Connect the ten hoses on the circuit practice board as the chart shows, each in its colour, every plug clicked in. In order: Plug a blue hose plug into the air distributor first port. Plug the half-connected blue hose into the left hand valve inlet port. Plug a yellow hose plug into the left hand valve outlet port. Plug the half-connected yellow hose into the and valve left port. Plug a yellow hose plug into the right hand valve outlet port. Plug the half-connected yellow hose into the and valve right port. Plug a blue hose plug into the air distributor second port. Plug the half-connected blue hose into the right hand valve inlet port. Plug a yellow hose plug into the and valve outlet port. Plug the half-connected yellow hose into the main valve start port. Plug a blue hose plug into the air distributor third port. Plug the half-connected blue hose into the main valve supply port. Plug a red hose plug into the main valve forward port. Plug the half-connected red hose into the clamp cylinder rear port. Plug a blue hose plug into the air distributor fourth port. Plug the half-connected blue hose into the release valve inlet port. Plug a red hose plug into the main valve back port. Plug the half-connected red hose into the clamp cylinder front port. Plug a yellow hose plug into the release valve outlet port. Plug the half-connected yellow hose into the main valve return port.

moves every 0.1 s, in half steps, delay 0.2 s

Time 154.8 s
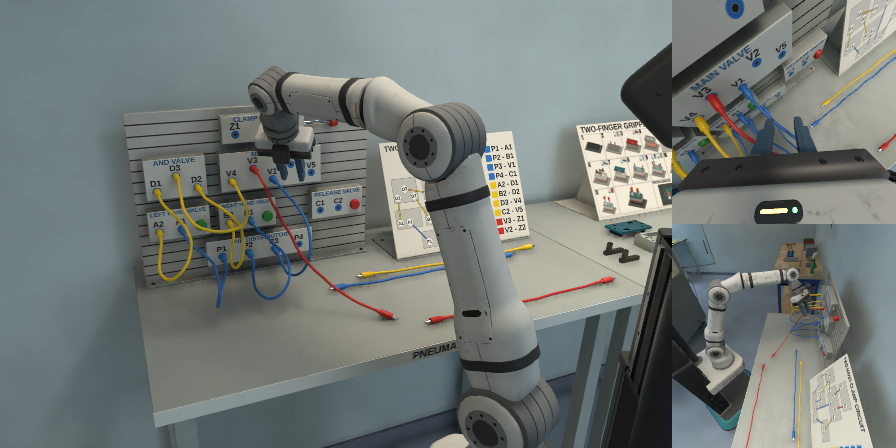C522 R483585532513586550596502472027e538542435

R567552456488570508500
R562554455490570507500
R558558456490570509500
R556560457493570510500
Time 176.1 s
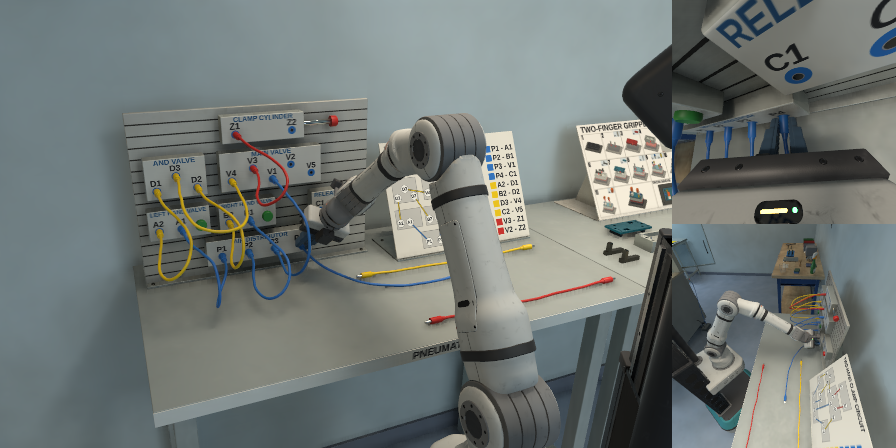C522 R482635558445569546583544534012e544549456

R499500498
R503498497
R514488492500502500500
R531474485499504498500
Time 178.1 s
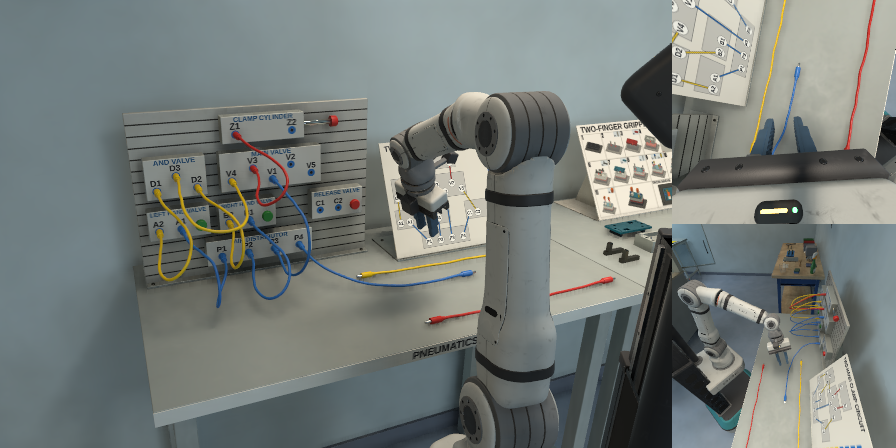C522 R556614530528590535555515418027e560536422

R557492473488552493500
R552494477490544494500
R542494480493534496500
R533494484493528496500
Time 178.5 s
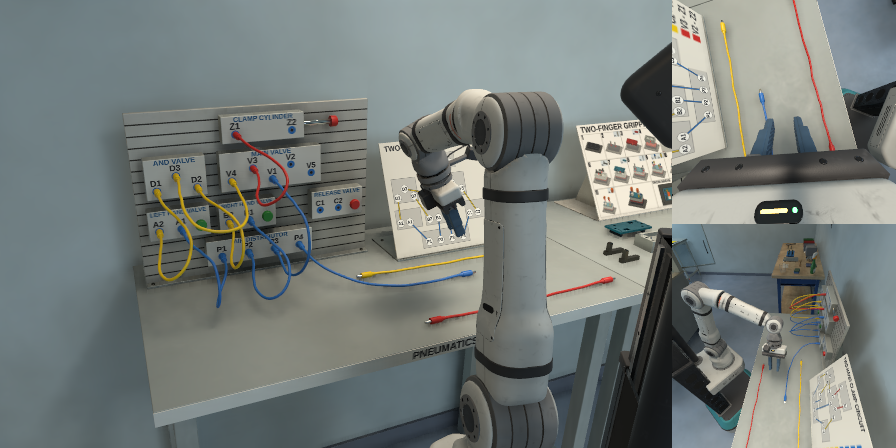C522 R570612524542590513519505402027e560536426

R522496490495520497500
R515498494497514497500
R507498496498508499500
R502500499
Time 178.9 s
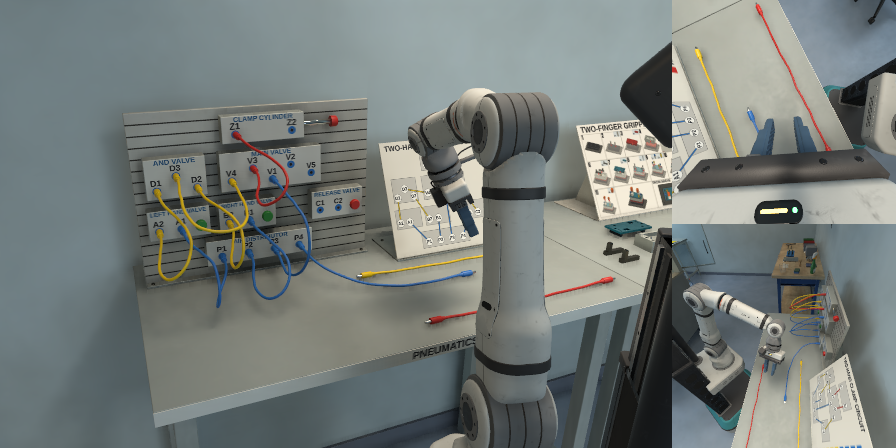C522 R577611521545589501501501400027e561537430

R500500500
hold
hold
hold
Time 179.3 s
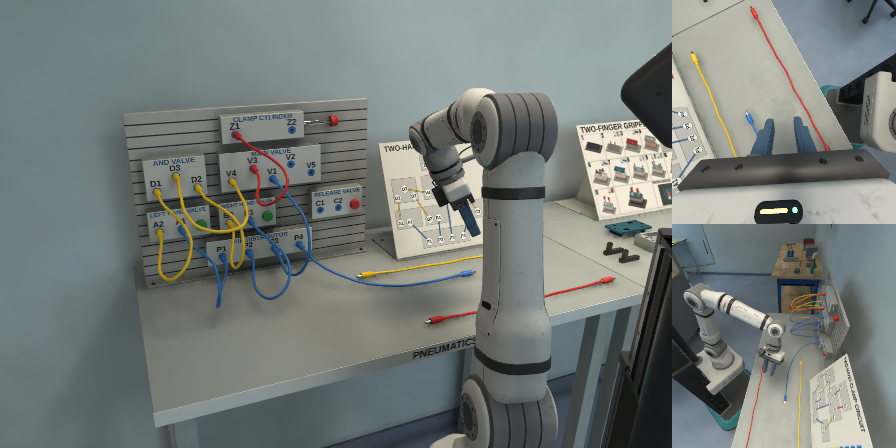C522 R577610520546589500498500400027e561537431

R502516514501492496500
R502536530502486491500
R503556547501480487500
R505566555502474485500
R507574560502472485500
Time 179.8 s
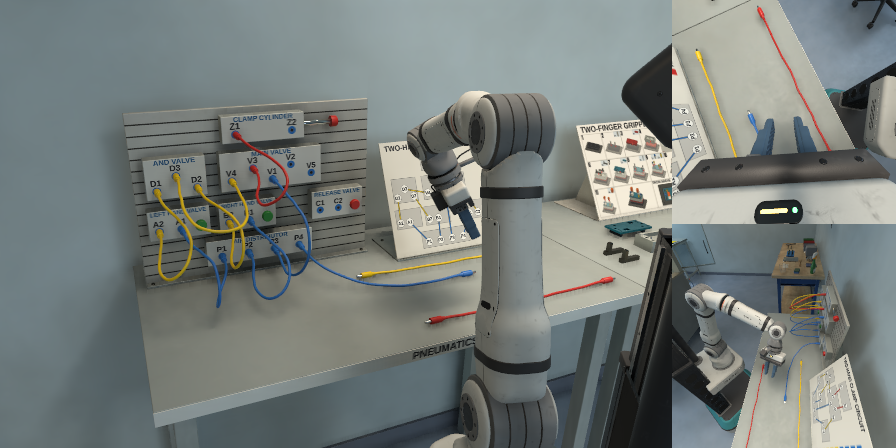C522 R578616525549587503505501400027e560539436

R507574562504470484500
R507570560504472486500
R506564550505476488500
R507558540504482491500
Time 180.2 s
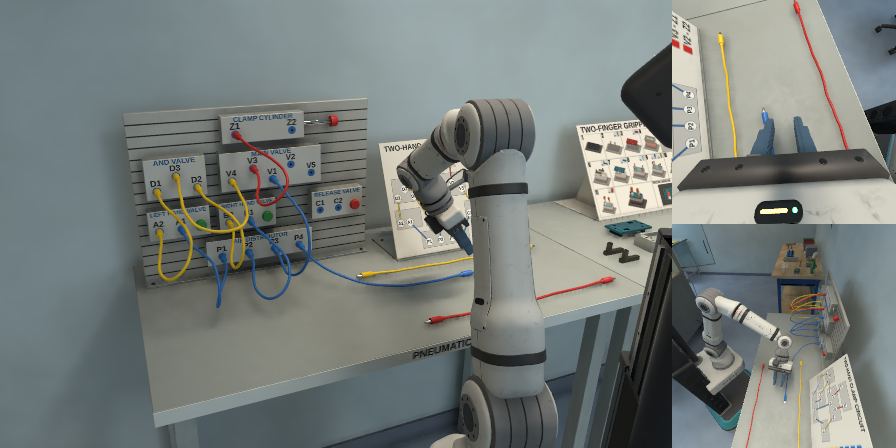C522 R579629536556582513523500403027e558542444

R509552531502488493500
R509542518501492498500
R508534508502496499500
R507526502
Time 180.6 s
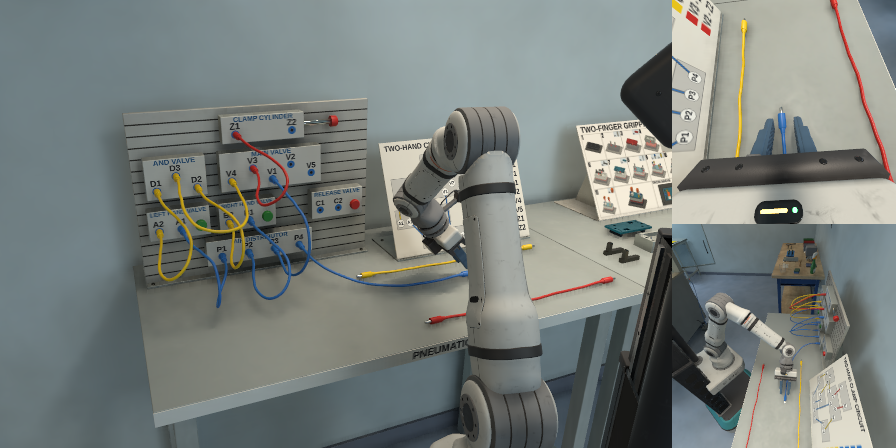C522 R581642545560577522536500407027e557546454

R505518503
R502508501
hold
R500500500
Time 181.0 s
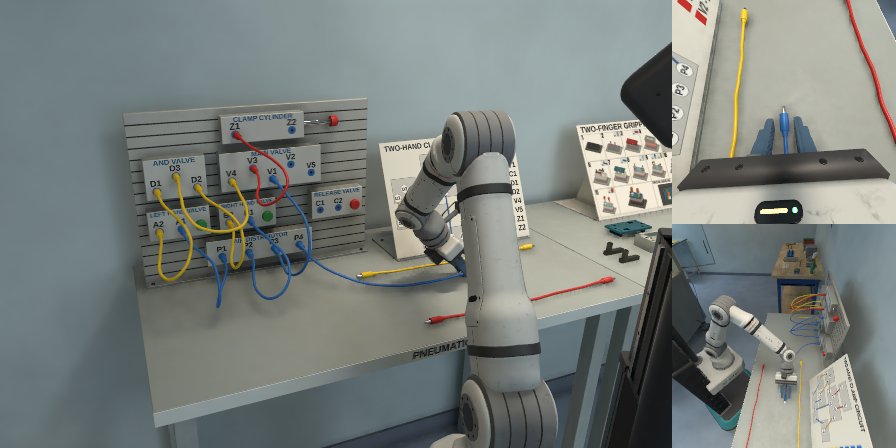C522 R582648546559577524537500407027e557548457

R500500500500500500473
hold
hold
hold
hold
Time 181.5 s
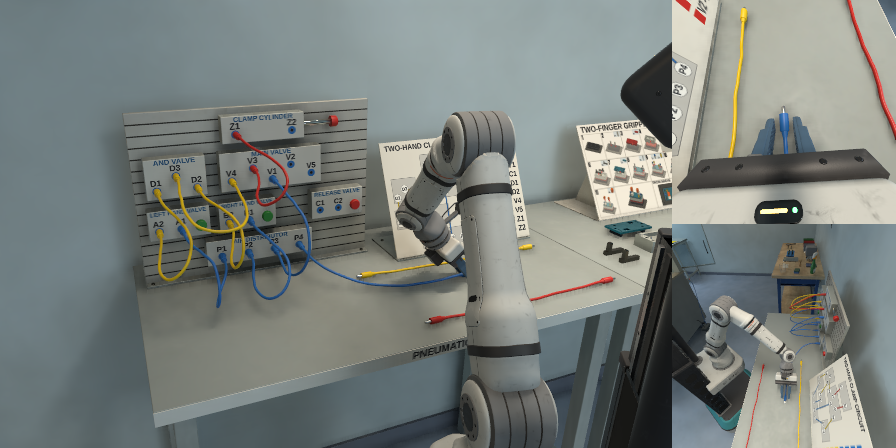C522 R582648546559577524537500407021e557548457

hold
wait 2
R492484500500496500500
R482466501500490500500
R463456502499480502500
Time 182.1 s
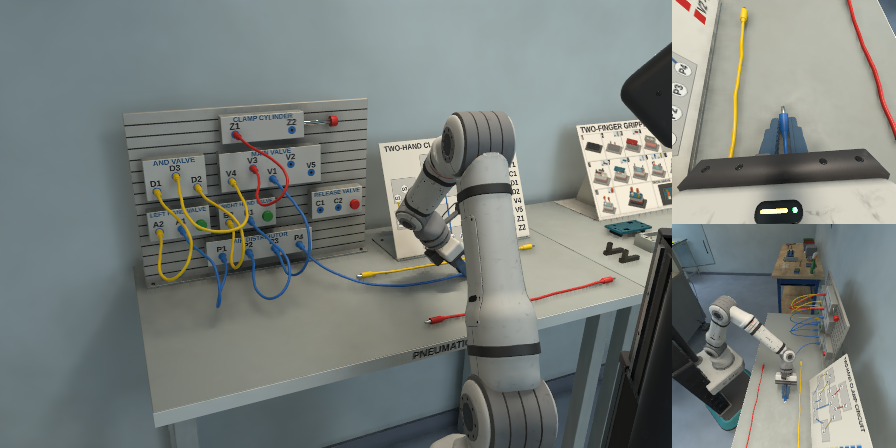C522 R582648546559577524537500407013e557548457

R443454504497468505500
R424456503497456505500
R414458504497448505500
R410462505497446505500
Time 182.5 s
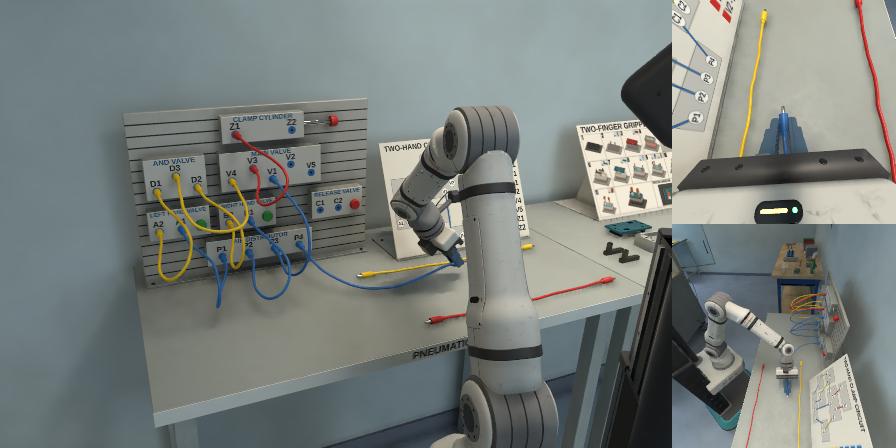C522 R574640547554578532550500414013e556544450

R410462505497444505500
R411464500499444502500
R411464500499444502500
R407464501501444502500
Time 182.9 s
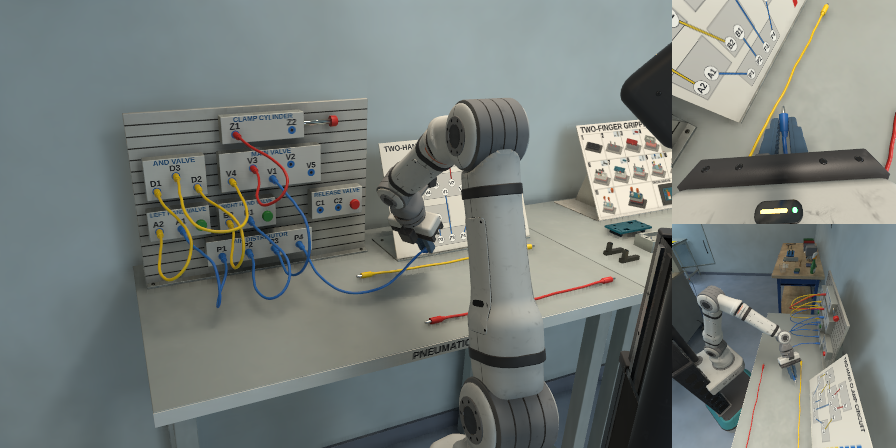C522 R556632547536580548580500439013e555540440

R403464503500444500500
R401466503502444499500
R401470503502446501500
R406474500504448501500
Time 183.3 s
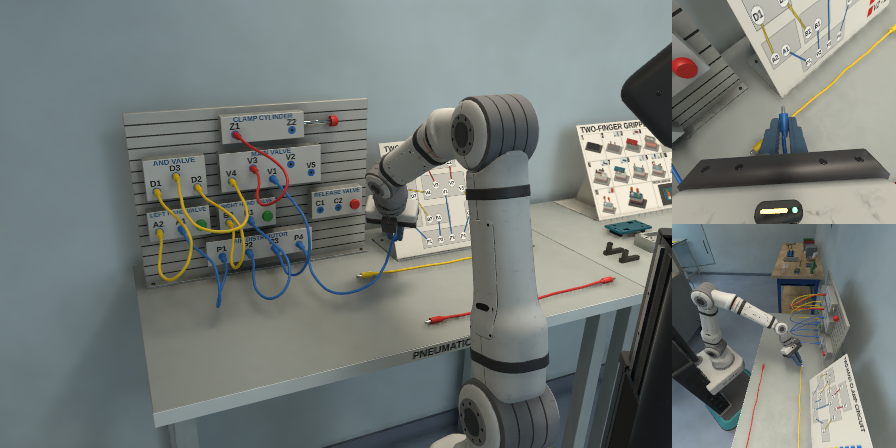C522 R536624547514580558597500476013e555538433

R410474498504452501500
R419478500504460501500
R428480504504466501500
R441484511502472501500
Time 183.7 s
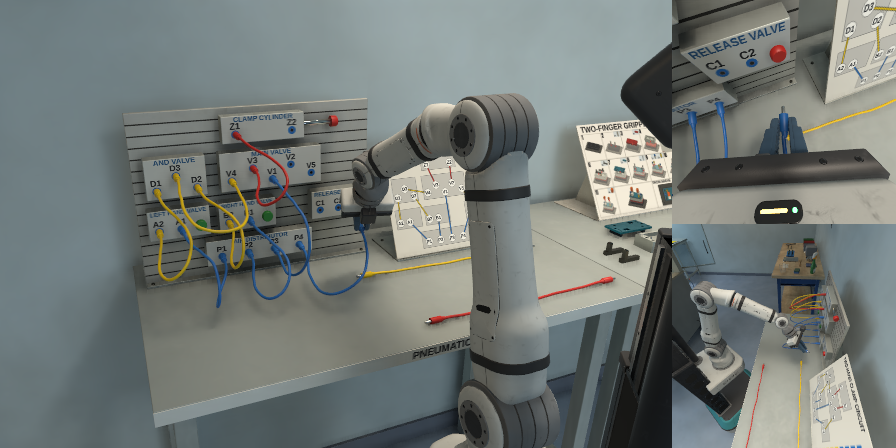C522 R516618547491578561599500514013e554538431

R452490516502478501500
R466498520502486501500
R478500517
R491502511
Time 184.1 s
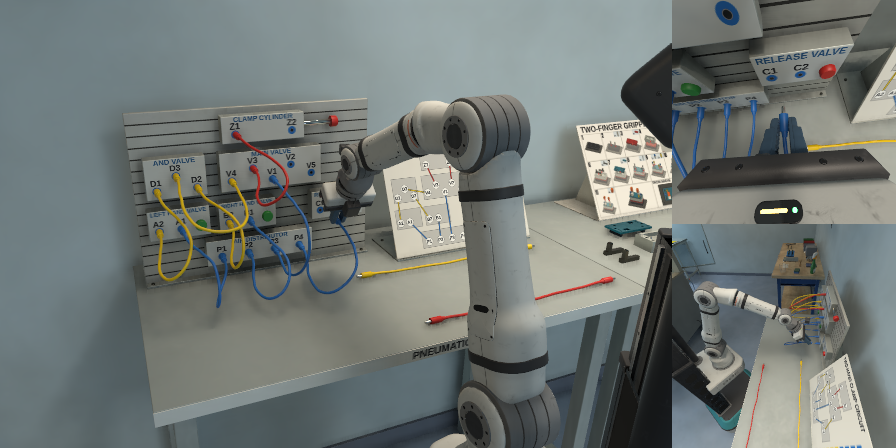C522 R503615549478577560594500534013e552539434

hold
hold
hold
hold
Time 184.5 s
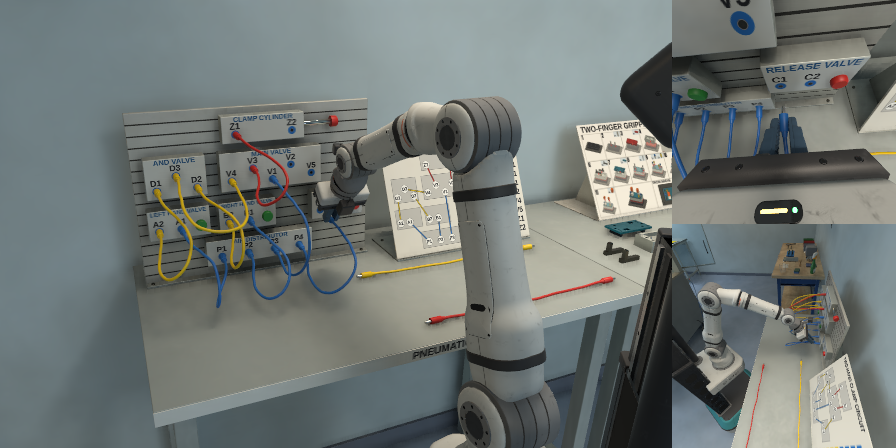C522 R500615552476576560593500537013e550540436

hold
R495498512498500499500
R488496524496500499500
R485500529
R489502526
R491500521
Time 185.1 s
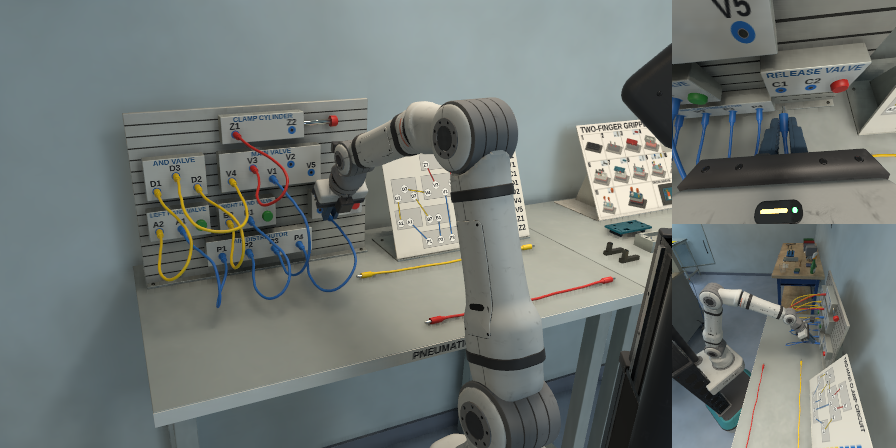C522 R499614554477578559593500537013e549541439

R493498519
R494500514
R496500514
R495500512
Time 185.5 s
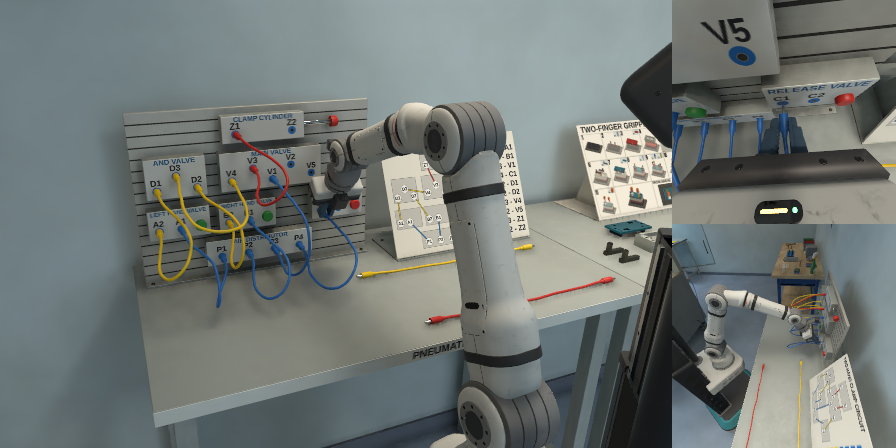C522 R497614559477578558593500537013e547542443

R495500512
R496500509
hold
hold
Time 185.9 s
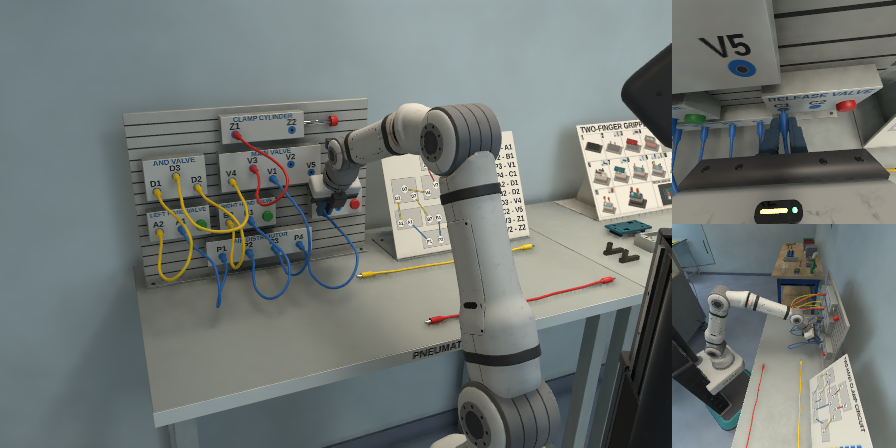C522 R496614561477578558593500537013e546543445

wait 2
R498500509
R496500514
R494500516
R493502519
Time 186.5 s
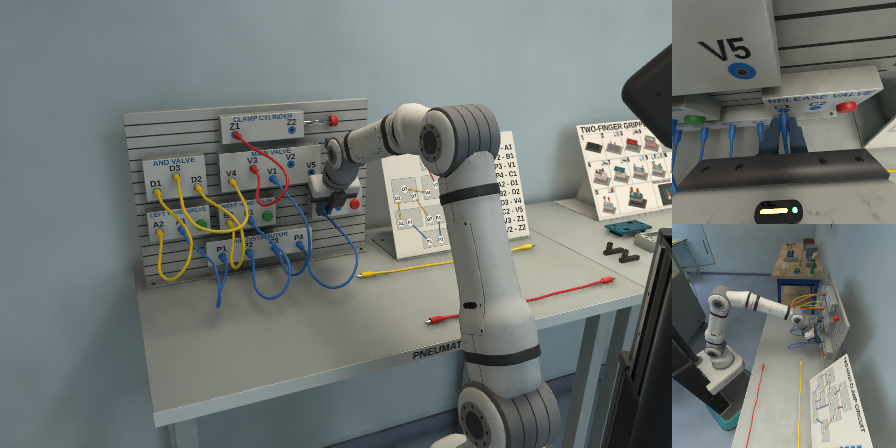C522 R496614562477578558593501537013e546544446

R495502518
R495502518
R493502519
hold
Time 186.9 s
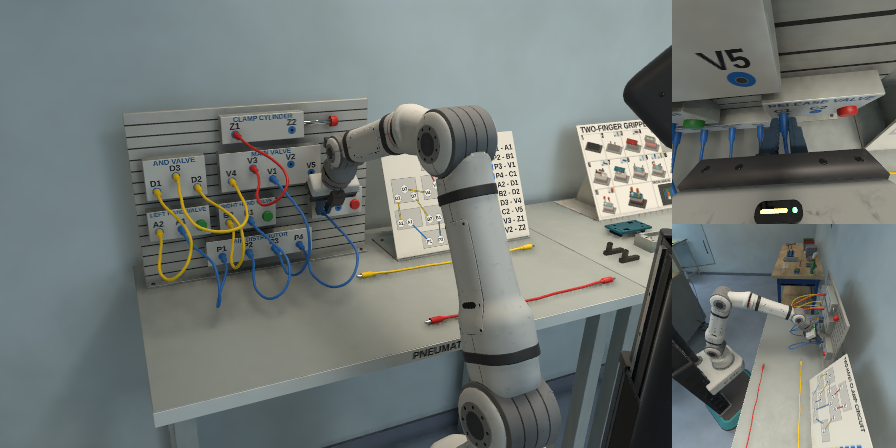C522 R495614563477579557593500537013e546545448

hold
R497502511
R498502507504500501514
hold
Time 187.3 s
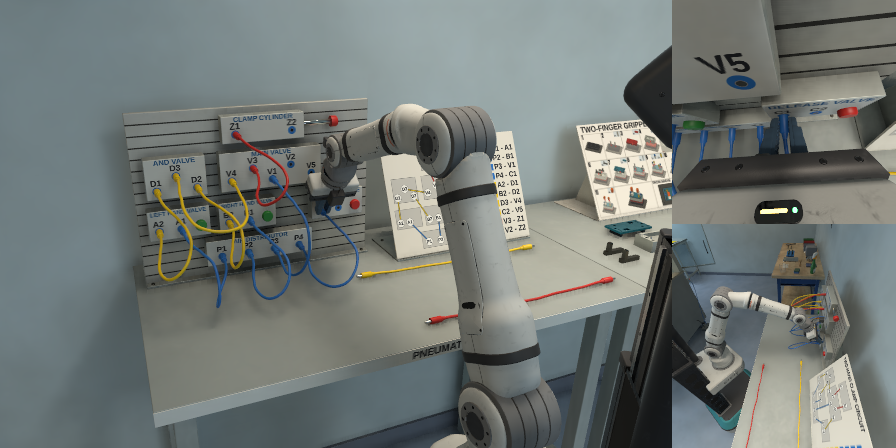C522 R495614563477579557593501537013e545545448

hold
hold
hold
hold
